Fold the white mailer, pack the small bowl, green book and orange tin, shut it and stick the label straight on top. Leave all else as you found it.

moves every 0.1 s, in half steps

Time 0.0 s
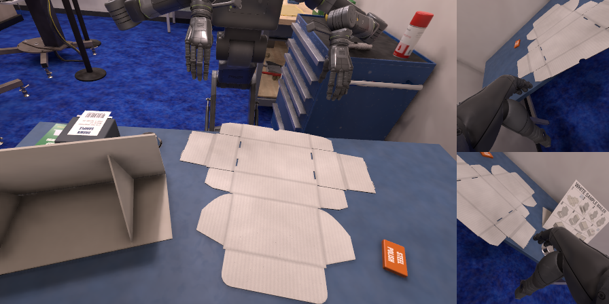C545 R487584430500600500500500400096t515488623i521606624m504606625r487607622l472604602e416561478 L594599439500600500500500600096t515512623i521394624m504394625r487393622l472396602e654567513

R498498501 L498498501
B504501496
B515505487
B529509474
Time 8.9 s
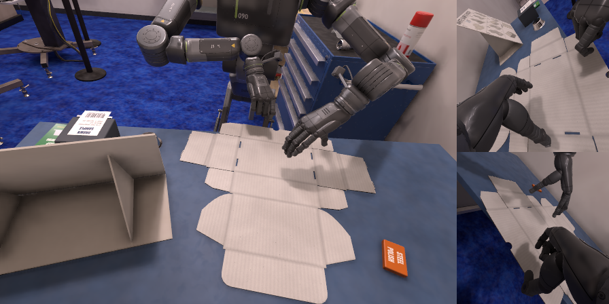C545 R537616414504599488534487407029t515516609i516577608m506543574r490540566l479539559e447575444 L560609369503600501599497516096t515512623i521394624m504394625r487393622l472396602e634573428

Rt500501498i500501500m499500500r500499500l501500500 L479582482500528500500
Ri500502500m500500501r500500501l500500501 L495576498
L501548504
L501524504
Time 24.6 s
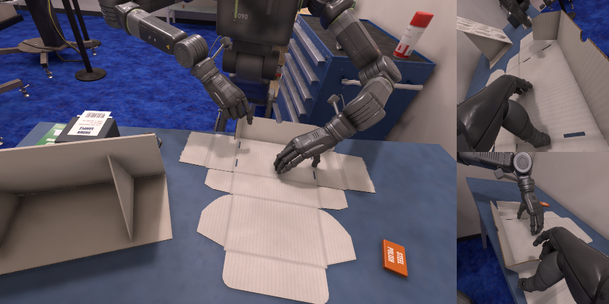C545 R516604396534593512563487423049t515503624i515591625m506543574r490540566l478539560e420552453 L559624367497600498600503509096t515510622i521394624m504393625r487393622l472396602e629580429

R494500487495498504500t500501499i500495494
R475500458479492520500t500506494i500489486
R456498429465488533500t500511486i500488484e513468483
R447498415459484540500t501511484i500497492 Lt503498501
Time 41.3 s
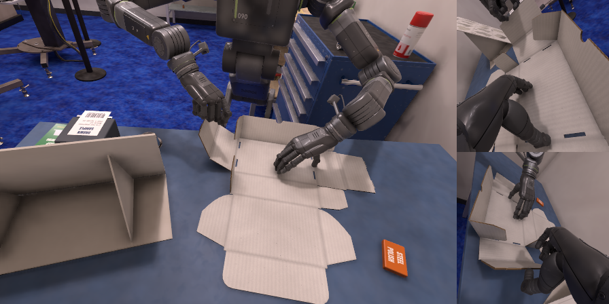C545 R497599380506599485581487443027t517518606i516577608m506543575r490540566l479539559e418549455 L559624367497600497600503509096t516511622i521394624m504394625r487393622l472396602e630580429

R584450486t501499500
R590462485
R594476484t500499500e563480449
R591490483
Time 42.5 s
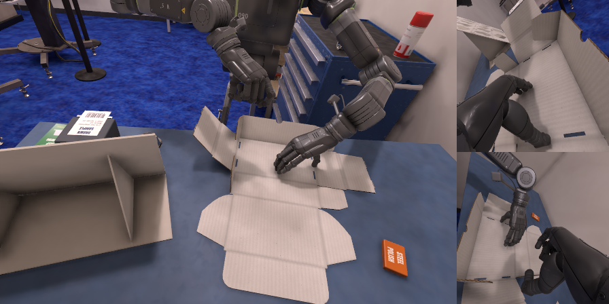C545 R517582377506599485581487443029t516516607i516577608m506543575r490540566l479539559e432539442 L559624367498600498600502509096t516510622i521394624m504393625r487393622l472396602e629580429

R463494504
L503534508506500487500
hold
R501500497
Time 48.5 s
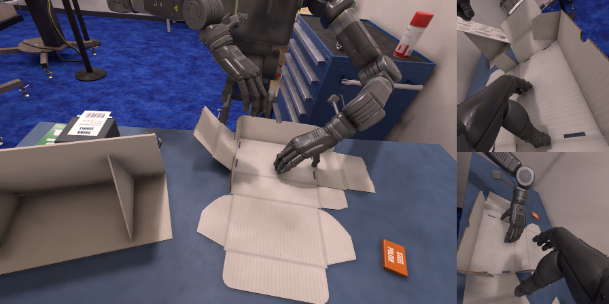C545 R515582378506599485581487443096t516490624i520602625m504603626r488599623l472591608e429539444 L559624367497600498600503510096t516511622i521394624m504394625r487393622l472396602e629580429

Rt499498499r499513498l499521493
Rr499506499l500508496
Ri500503499m500501500
R512508511502516499500e505510496
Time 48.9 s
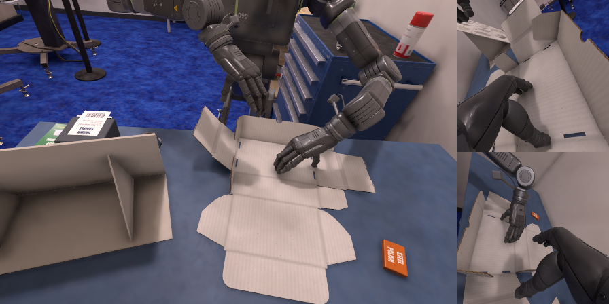C545 R515582378506599485581487443096t515488623i521602625m504606625r487606622l472603603e429539444 L559624367497600498600503510096t516511622i521394624m504394625r487393622l472396602e629580429

R532520531506540500500e514532491
R545526544508558497500e530546483
R550526546508566497500 Lm500507503
R553528547508568497500
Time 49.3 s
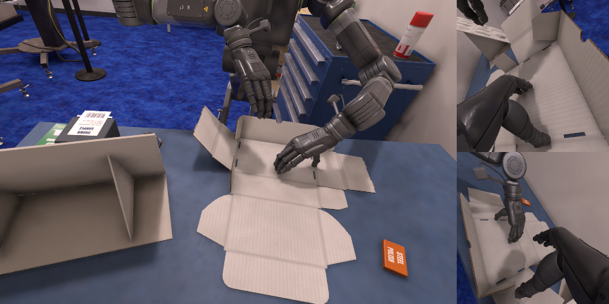C545 R524587387502599489549490414096t515488623i521604625m504606625r487607622l472604602e435546441 L559624367497600497600503509096t516511622i521394624m504394625r487393622l472396602e629580429

R551534544508570497500 Lt502498501
R545546539507562495500 Lt502498500
R540566530506544498500
R531588521504524499500e551550493
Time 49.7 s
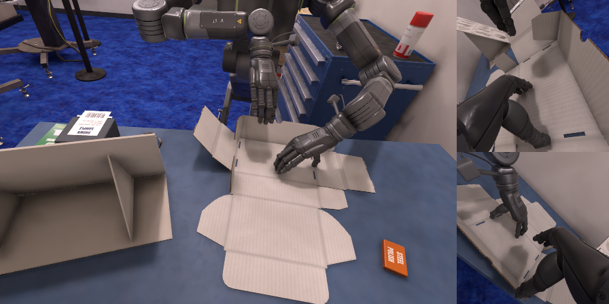C545 R534599395501600493513493401096t515488623i521604625m504606625r487607622l472604602e450554435 L559624367497600497600503509096t516510622i521394624m504393625r487393622l472396602e629580429

R522606509e533554503
R510594492503502501500e519546506
R500556470504500501500e513522502
R493522456509500501500 L503534508
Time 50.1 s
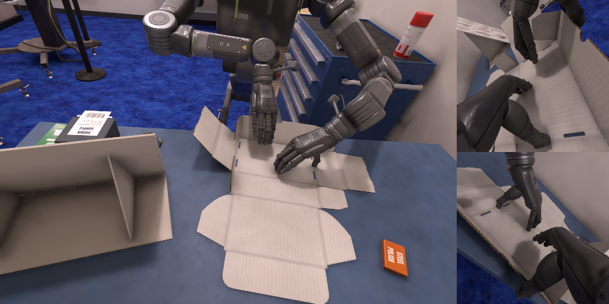C545 R536614393500600495510495401096t515488623i521604625m504606625r487607622l472604602e455563435 L559624367497600497600503509096t516510622i521394624m504393625r487393622l472396602e629580429

R491510456515500501500
R494520470520500502500
R498538488517500500500 Lm501508502
R498554501511500500500
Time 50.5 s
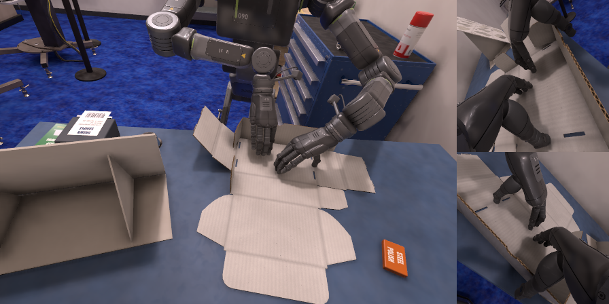C545 R536620389499600508510508401096t515487622i521604625m504606625r487607622l472604602e458563435 L559624367498600498600503509096t516510622i521394624m504393625r487393622l472396602e629580429

R499556503
R497546499t500502501 L503516508
R496536501t500503501 L503480508m501508503
L501442504t500500501
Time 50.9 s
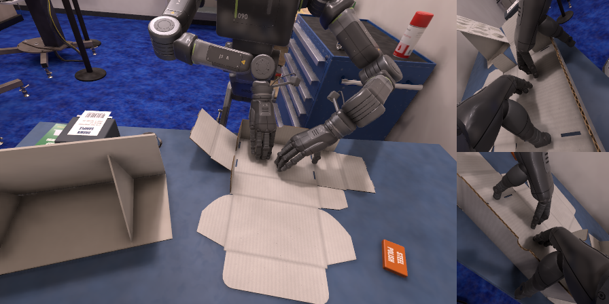C545 R536624388500600504510504401096t515488623i521604625m503604623r487607622l472604602e458566436 L559621369501600500600499509096t517509622i521394624m504399627r487393622l472396602e630580428

Ri500502499m501503502 L501412497t498503501m501501500
Rt500501500i500503499m501503503 L513410502504494499500m500495499
Rt500501500m501504503 L532420506508482506500m499494498
Rt500501500m501505503 L551434512513470514500
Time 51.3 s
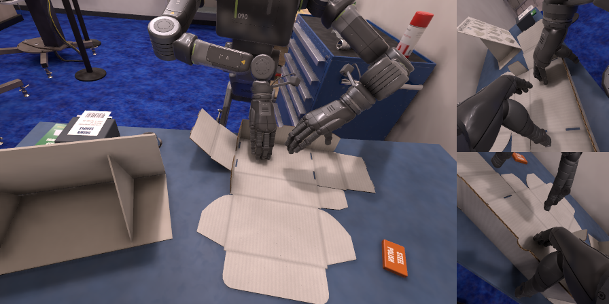C545 R536623388500600503510503401096t515489623i521606624m503603625r487607622l472604602e458566436 L564603370499600503598500518096t515512623i521394624m504395626r487393622l472396602e634573427

Rt500502500i500501500m502506502 L570450518518458521500e575468558
Rt500503500m502507502 L584460522519450525500m500499500
L591464523520446527500
Rm502508501 L570472520518458521500
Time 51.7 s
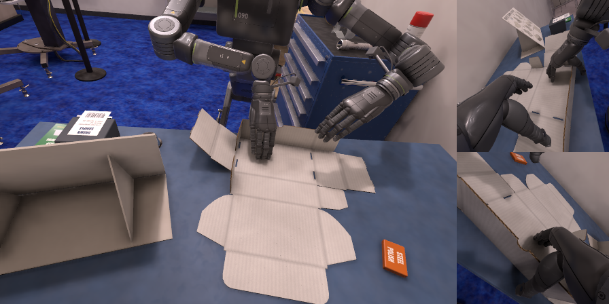C545 R536623388499600503510503401096t515492623i521606624m503603625r487607622l472604602e458566436 L581594376478597512584513552096t515512623i521394624m504394625r487393622l472396602e651565442

Rm502509501 L535486509510478511500
L506498498
Rm503509501
hold
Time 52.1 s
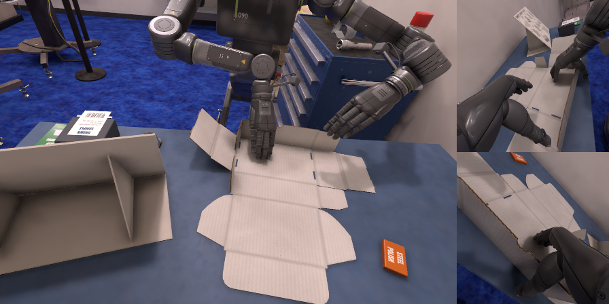C545 R536623388499600502510502401096t515492623i521606624m504604626r487607622l472604602e458566436 L583593377474596513581514557096t515512623i521394624m504393625r487393622l472396602e655561447

Rm503510500
Rm503511500
L497502492
Rm503512499
L497502492
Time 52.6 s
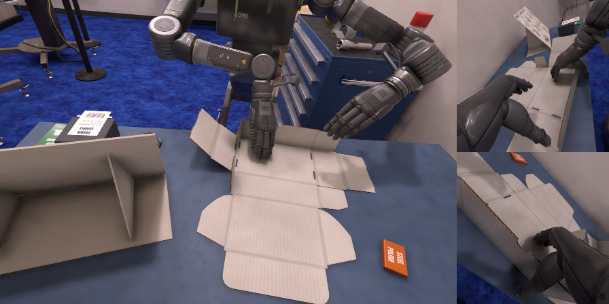C545 R536623388499600502510502401096t516492623i521606624m504604626r487607622l472604602e458566436 L583593377474596513581514557096t515512623i521394624m504393625r487393622l472396602e655562447

hold
Rm503513499
hold
Rm503513499
Rm503514499 Li499500500m500507500r500502500
Li497500500m500530495r500520501l501508504
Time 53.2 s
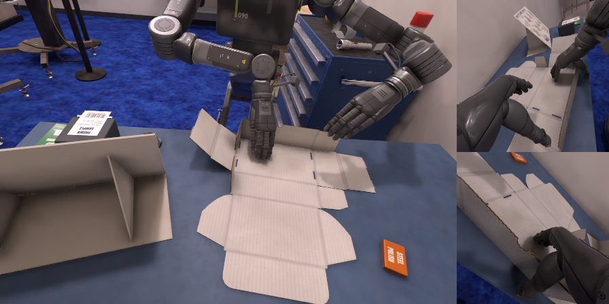C545 R536623389499600502510502400096t516492623i521606624m504605625r487607622l472604602e458566436 L583593376474596513581514557096t515512623i520394624m504399625r488395622l472396602e654562447

Li496500500m501553475r501552487l503537506
Rm504515499 Li496500500m502550459r502561457l507561486
Li497500500m502528458r502539448l506552460
Lr502512463l504524456
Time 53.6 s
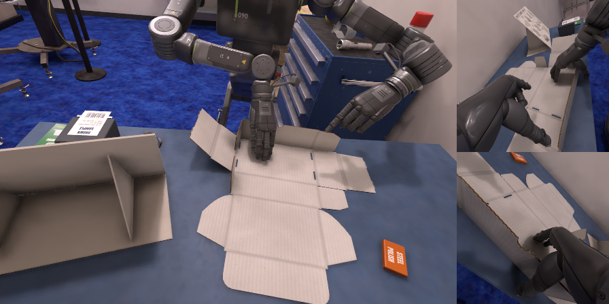C545 R536624388499600503510503401096t516492623i521606624m506616624r487607622l472604602e458566436 L583593376474596513581514557072t515512623i516395624m506456580r490460575l479462578e654562447

Rt501500500 Lr501501489l501503475
Rm501499501 Lm500501497r500500498l500500492
Ri500499500m500496502 L497500499r500500498
Rm500493503 Lm500500499r500499497l500500498
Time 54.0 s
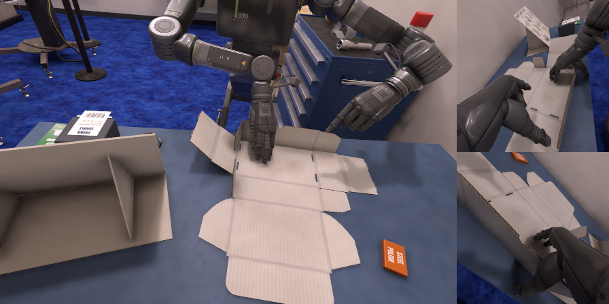C545 R536624388500600503510503401096t516492623i521607623m506622622r487607622l472604602e458567436 L583593376474596513581514557070t515512623i515396624m506457575r490460568l479462563e655561447

Ri501498501m500489504 Lr500500498
Rt499500500m499486504 Lr500500498l501500498
Ri501497501m499483504 Lr500500499l500500499
Rm499480505
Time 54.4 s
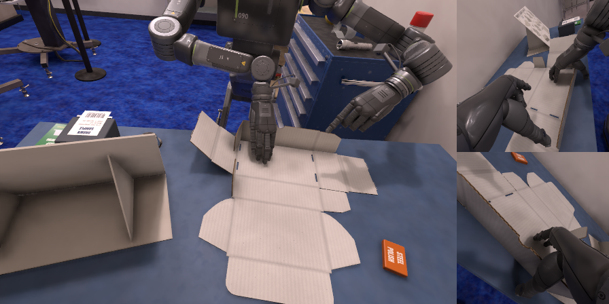C545 R536624388500600503511503401096t516492623i521605624m505620622r487607622l472604602e458567436 L583593376474596513581514557071t515512623i515396624m506456574r490460566l479462561e655561447

Rm499478505 Ll500499499
Rm499476504 Li500501500
R493528509m498473504 L519504519503498501500t500495501i500506501
R493530509i501500500m498472505 L551508550506494504500t500489501i500510501
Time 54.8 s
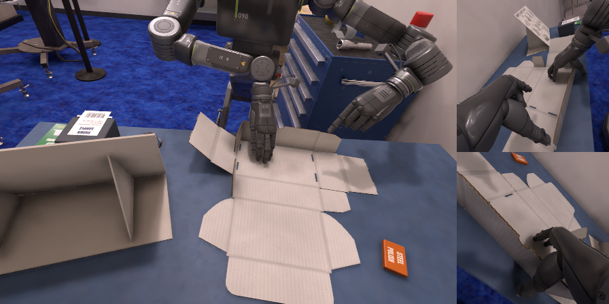C545 R536624387500600502511502401096t516492623i521604624m505616622r487607622l472604602e458567436 L585594377474596514581514558067t515510624i515401626m506456574r490460566l479461560e656560449

R493532511m498471504 L570512573509494507500t500488501i500508500
Rm499471504e507512502 L566514574509494507500t500494501i500501500e536328560
Ri502500500m499469504 L555526572508494504500t500499500i500496499e509342539
Ri502499500m499468504 L544546571505494502500t500497500i500501499
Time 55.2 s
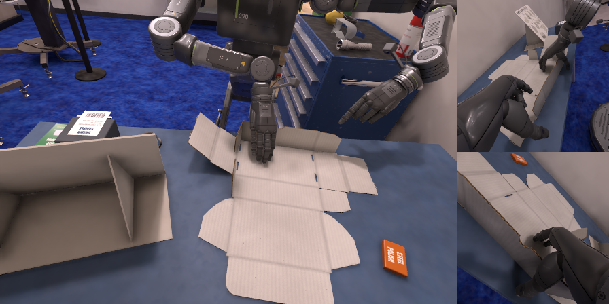C545 R536624387500600502511502401096t515491623i521604625m504614623r487607622l472604602e458567436 L600599395469593518577513563054t515500625i515405626m506456574r490460566l479461560e664529462

Ri501498500m499467504 L525570559t500498499i500501499
Ri501497501m499466504 L505592528t500498500i500503500
Ri500495502m500466504 L490586497t500483500i500517500m500500498r500500499l500500499
Ri500494502m500466503 L482550472t500499500i500502500m501500500r499500500l500501500
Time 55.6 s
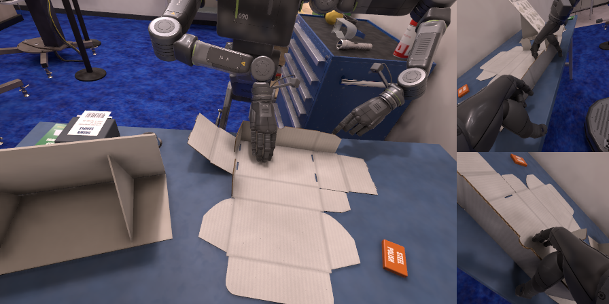C545 R537624387500600501511501401096t515491623i522601625m504611624r487607622l472604602e458567436 L601615401468593519576514563044t515494625i515413626m506456574r490460566l479461559e664532462

Rm500467503 L480512456m500500501r500500501l500500501
L487500450m500500501r500500501l500500501
Ri499497501 L490498448
L485498450l500500499
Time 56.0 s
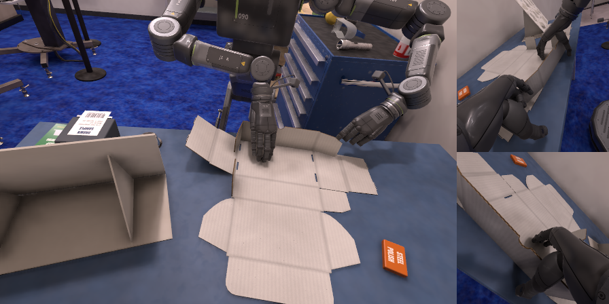C545 R537624387500600501511501401096t515491623i521599626m504609624r487607622l472604602e458567436 L599617390468593519577514563048t516497624i516410626m506456574r490460566l478461560e663544459

L475498454i499499500
L467498459
Ri500498500 L461498467i499498500
Ri500499500 L458498477
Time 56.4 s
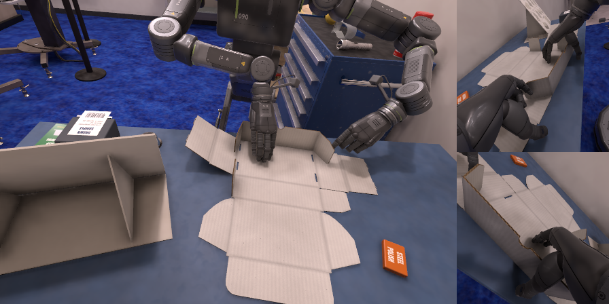C545 R537624386500600501511501401096t515491623i521599626m503609624r487607622l472604602e458567436 L592616382468593519577513563048t516497624i515411626m506456574r490460566l478461559e660555454

Ri499500500 L457500485i499498499
L453500493i500497499
Rm501468503 L453498499500504500500i500497499
L456498503499514498500
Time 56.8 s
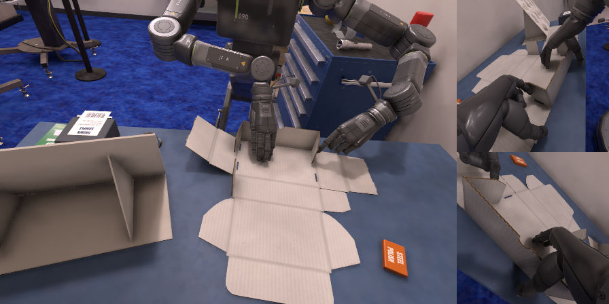C545 R537624387500600500511500401096t515491623i521599626m504609624r487607622l472604602e458567436 L583616381469593520578513561049t515497624i514409625m506456574r490460566l478461559e657560450

Ri500500499 L460500508500528500500
Ri500501499 L465500510500538500500
Rm500468502 L471498514500544500500
Ri500503500 L477498519500546500500e471516466
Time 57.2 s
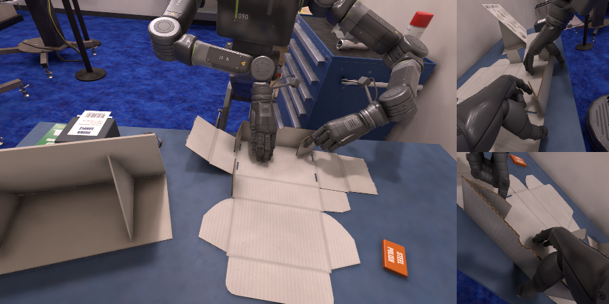C545 R536624386500600500511500401096t515491623i521600625m504609625r487607622l472604602e458567436 L577616384476593527592513537049t515497624i514409625m506456574r490460566l478461559e651567444

Ri500505499 L483498517500538500500i501499501e476510473
Ri500504499 L491498510
Ri500502499 L499490498502496499500
L509470484502474499500i501500500
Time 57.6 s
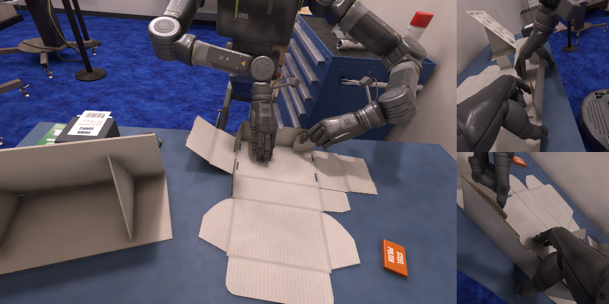C545 R536624386500600500511500401096t515491623i521602625m504609625r487607622l472604602e458567436 L575616386479593530595513527049t515497624i515408626m506456574r490460566l478461559e648568440

L515450476500460500500
L521440480500456500500i501501500
L519448487500464500500
Rm500468502 L511470494500480500500i500501500
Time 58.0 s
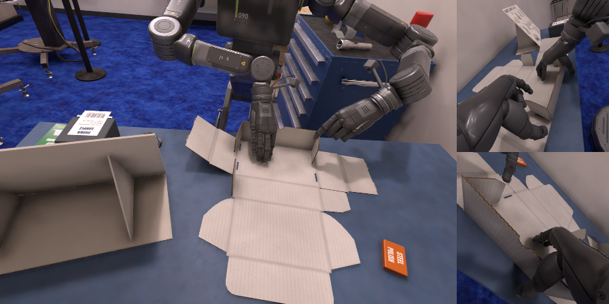C545 R536624386500600500511500401096t515491623i521602625m504609625r487607622l472604602e458567436 L580604381471593522583513554049t515497624i516409626m506456574r490460566l478461559e655559446

Rt501501501 Li499501500
hold
hold
L497500499
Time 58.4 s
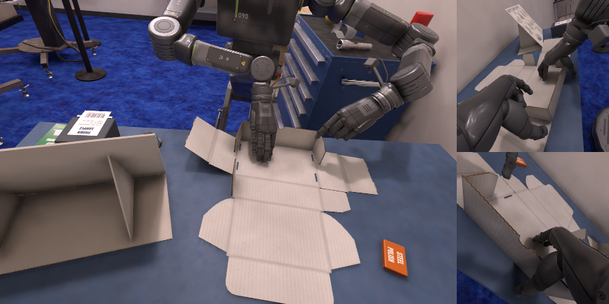C545 R536624386500600500511500401096t516491623i521602625m504609625r487607622l472604602e458567436 L580604381471593522582513555049t515497624i515409626m506456574r490460566l478461559e656558447

Rt500501500
L498498501
L496498501
Rm500467501
hold
Rt499501500
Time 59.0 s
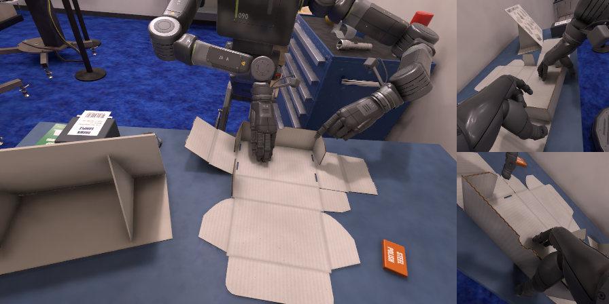C545 R536624386500600500511500401096t516492623i521602625m504607624r487607622l472604602e458567436 L580604381471593522582513555049t515497624i515410626m506456574r490460566l478461559e656558447

Ri500505498
Ri501506498
Rm500469502
Ri500504499m500470502
Ri500501500
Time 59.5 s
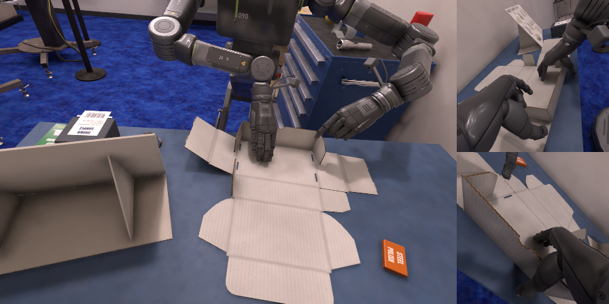C545 R536624386500600501511501401096t515492623i521606624m504607624r487607622l472604602e458567436 L579604381471593522582513555049t515497624i515410626m506456574r490460566l478461559e656558447

hold
Rt500501501m500471503
L499498498
L506498475485504493500t500496496i500506492
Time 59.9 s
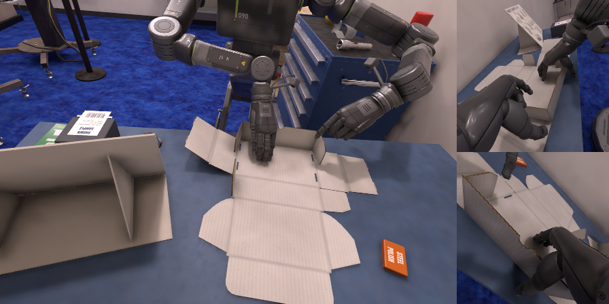C545 R536624387500600500511500401096t515491623i521605625m504607625r487607622l472604602e458567436 L580604381471593522582513555049t515497624i515410626m506456574r490460566l478461559e656558447

Rt500501500m500471503 L518498441464512481500t500491489i500511484
L525498419451516475500t500489483i501510483
Rt500499500 L525498413448516472500t499496490i500502492
L522508412453514476500t500497493i501501497
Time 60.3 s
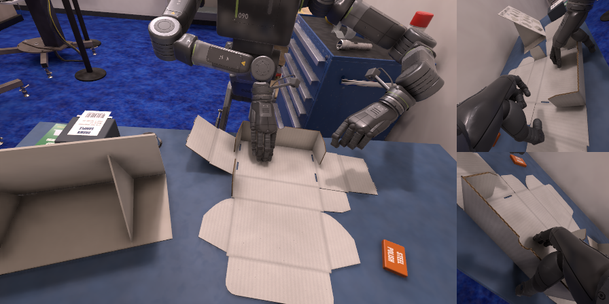C545 R537624386500600500511500401096t515491623i521605625m504607625r487607622l472604602e458567436 L586604363489599490590514540032t515486609i516421609m506456574r490460566l478461559e652561442

Rt501500500m501472503 L520520411461512480500t499498500i500502500r500500499
L514538406476506487500t500500499i500500499
L507552404489502493500t500498499i500502499
L495572419t501492498i501507498m500500497r500500498l501500498e435538447
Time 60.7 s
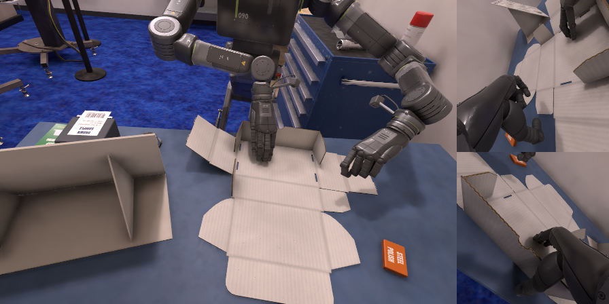C545 R536624386500600500511500401096t516491623i521605625m504607625r487607622l472604602e458567436 L589613343495597476593513534028t515483608i516423607m506456574r490460566l478461559e643568433

L485586444t501500500i500501500m500500499r500500501l501500500e442534461
Rt499501500 L481578471t501502499i500498500m500500501r500500501
L484558491
L485534501t500501499i500498500
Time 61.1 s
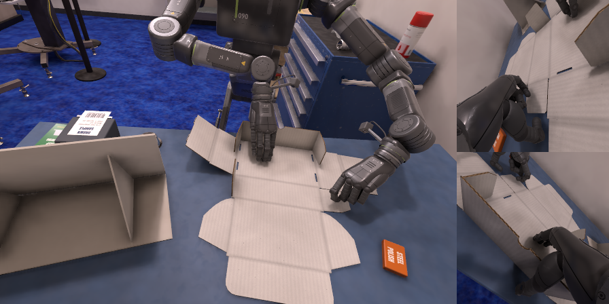C545 R536624386500600500511500401096t516492623i521605625m504606625r487607622l472604602e458567436 L586628338496597476593513534028t517483607i516423607m506456574r490460566l479461559e633574428

L484514503
Rm500473502 L482502502500500500500
L482502502
L486500503
